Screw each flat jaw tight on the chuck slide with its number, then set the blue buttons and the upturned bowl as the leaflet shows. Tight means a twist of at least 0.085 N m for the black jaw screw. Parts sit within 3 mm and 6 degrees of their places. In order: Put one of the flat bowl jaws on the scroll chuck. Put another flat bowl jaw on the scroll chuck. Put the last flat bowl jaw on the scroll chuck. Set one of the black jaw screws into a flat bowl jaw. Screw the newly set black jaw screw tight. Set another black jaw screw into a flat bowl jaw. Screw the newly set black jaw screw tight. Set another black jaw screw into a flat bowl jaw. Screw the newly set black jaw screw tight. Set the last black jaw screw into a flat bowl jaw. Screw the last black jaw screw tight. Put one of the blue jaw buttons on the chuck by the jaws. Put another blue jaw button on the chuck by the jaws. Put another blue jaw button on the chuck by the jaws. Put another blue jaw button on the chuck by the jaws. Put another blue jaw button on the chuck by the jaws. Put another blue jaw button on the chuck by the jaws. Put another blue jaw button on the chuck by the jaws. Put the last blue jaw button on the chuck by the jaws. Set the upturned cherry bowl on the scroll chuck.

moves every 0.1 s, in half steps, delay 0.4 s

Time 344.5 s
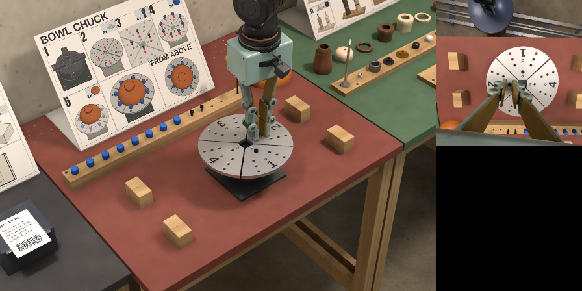C541 R519765575501600500423501437016e567577544

R500500500500418500500
R500500498500416498500
R500500500500418498500
R500500500500418500500
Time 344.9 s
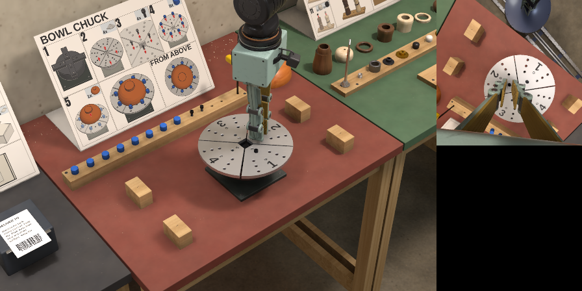C541 R519765575500600500473501404016e567577544

R500500502500418500500
R500500500500416500500
R498500500500416500500
R500500500498418500500
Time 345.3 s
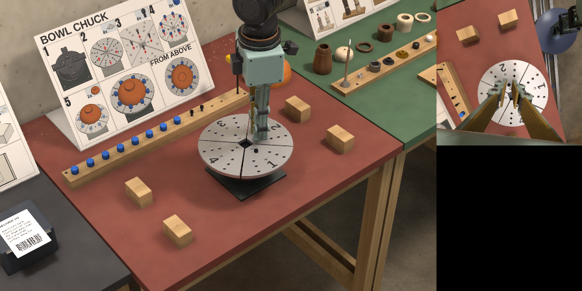C541 R519765574501600501533500406016e567577544

R500500500498418500500
R500500500500418500500
R500500500500418500500
R500500500500418500500
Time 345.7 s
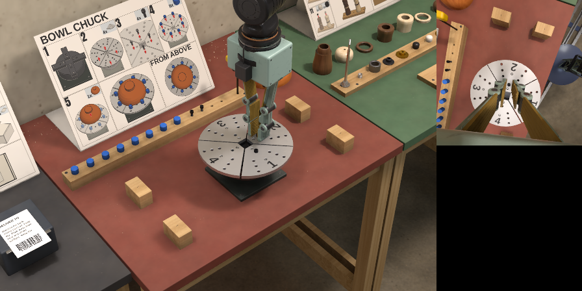C541 R519765574500600501582500442016e567577544

R500502500500416500500
R500500498500418500500
R500500500500418500500
R500500500500418500500
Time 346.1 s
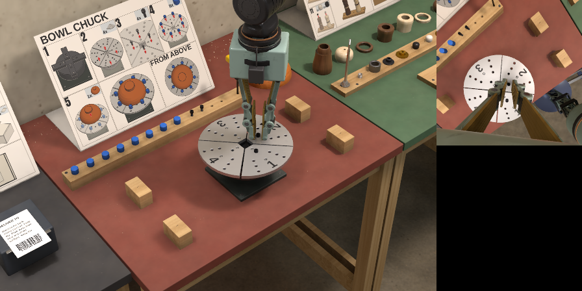C541 R519765574500600500600500499016e567577544

R500500500500430500492
R500500500500464500500
R500500500500504500500
R500500500500546500500
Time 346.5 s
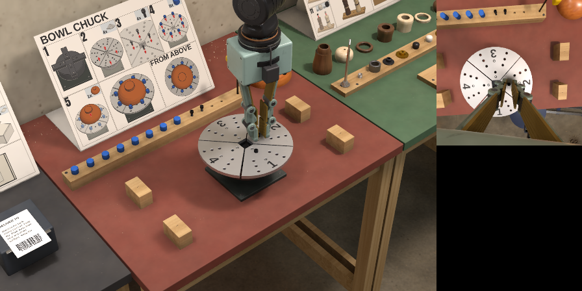C541 R519765574500600500582500557016e567577543

R502500502500574500500
R502500502500584500500
R502500502500584500500
R502500502500584500500
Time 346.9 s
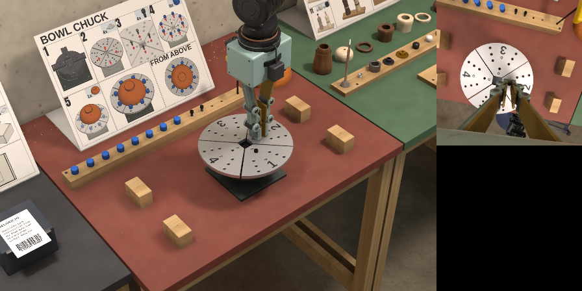C541 R519765574500600501581500559009e567577543

R502500502500586500500
R502500500500584500500
R502500500500584500500
R502500500500584498500
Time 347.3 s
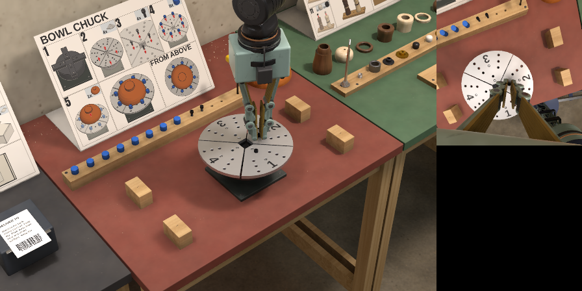C541 R519765574500600500600500502009e567577544

R502500500500584498500
R504500499500584498500
R504500499500584500500
R502500500500584500500
